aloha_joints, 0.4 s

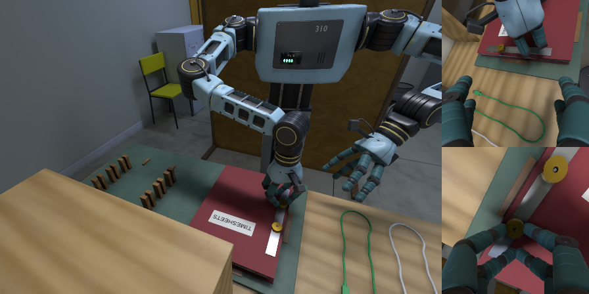R joints 73 23 -93 87 -105 79 -44, 474 -57 54, 0 0 -100, 33 -94 0, 18, tips 18 -17 130, 19 17 131, -19 6 126, -19 -5 126. L joints 70 59 -89 117 -105 38 -126, 476 81 140, 33 -60 -73, -93 -5 -37, 112, tips 18 66 131, 19 -66 131, -19 -67 131, -19 66 131. Torso joints 747. Base. Camera 901 -129 519, -80 -17 -57, -18 98 -5
[1.227, 1.024, -1.551, 2.043, -1.827, 0.664, -2.201, 1.00, 0.018, 0.066, 0.131, 0.019, -0.066, 0.131, -0.019, -0.067, 0.131, -0.019, 0.066, 0.131, 1.281, 0.402, -1.629, 1.512, -1.834, 1.384, -0.766, 0.16, 0.018, -0.017, 0.130, 0.019, 0.017, 0.131, -0.019, 0.006, 0.126, -0.019, -0.005, 0.126, 0.747, 0.000, 0.000, 0.000]

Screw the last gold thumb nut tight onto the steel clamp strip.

[1.227, 1.023, -1.552, 2.043, -1.830, 0.664, -2.199, 1.00, 0.018, 0.066, 0.131, 0.019, -0.066, 0.131, -0.019, -0.067, 0.131, -0.019, 0.066, 0.131, 1.222, 0.335, -1.546, 1.442, -1.887, 1.441, 0.301, 0.03, 0.019, -0.002, 0.124, 0.019, -0.005, 0.121, -0.019, -0.002, 0.122, -0.019, 0.004, 0.123, 0.747, 0.000, 0.000, 0.000]
